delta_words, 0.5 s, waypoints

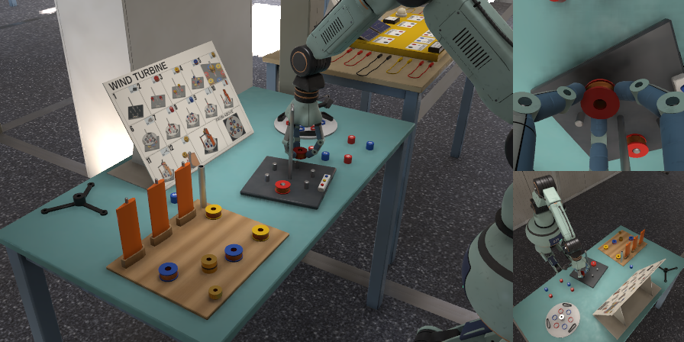R 111 649 1224, -7 100 4, 19 5 -98, 31, tips 0 -23 146, 23 13 146, -19 11 146. Base. Camera 713, 0 50 86, 100 0 0

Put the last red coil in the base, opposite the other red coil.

R left 8 down 6 near 7 tipaway 0 close 15t500512495i483491492m516493492
